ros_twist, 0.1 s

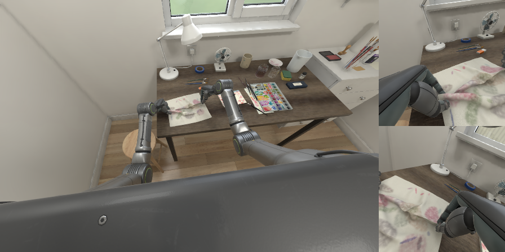R 735 -187 38, -5 20 -98, 98 22 -1, 0, tips 17 46 149, 20 62 150, 7 54 74, -12 52 67, -26 50 60. L 691 59 17, 4 -44 -90, -99 -11 1, 2, tips 20 -40 149, 19 -67 149, 8 -52 89, -12 -48 79, -25 -47 71. Camera 122 -10 728, 51 -7 -85, -13 -99 0

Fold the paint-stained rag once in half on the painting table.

right_twist: {linear: {x: 0.000, y: 0.000, z: 0.000}, angular: {x: 0.00, y: 0.00, z: 0.00}}
right_gripper: {position: 0.000}
right_thumb: {thumb_x: 0.000, thumb_y: 0.000, thumb_z: 0.000}
right_index: {index_x: 0.000, index_y: 0.000, index_z: 0.000}
right_middle: {middle_x: 0.000, middle_y: 0.000, middle_z: 0.000}
right_ring: {ring_x: 0.000, ring_y: 0.000, ring_z: 0.000}
right_little: {little_x: 0.000, little_y: 0.000, little_z: 0.000}
left_twist: {linear: {x: 0.006, y: 0.000, z: 0.000}, angular: {x: 0.00, y: 0.00, z: 0.00}}
left_gripper: {position: 0.000}
left_thumb: {thumb_x: 0.000, thumb_y: 0.000, thumb_z: 0.000}
left_index: {index_x: 0.005, index_y: 0.011, index_z: 0.000}
left_middle: {middle_x: 0.000, middle_y: 0.000, middle_z: 0.000}
left_ring: {ring_x: 0.000, ring_y: 0.000, ring_z: 0.000}
left_little: {little_x: 0.000, little_y: 0.000, little_z: 0.000}
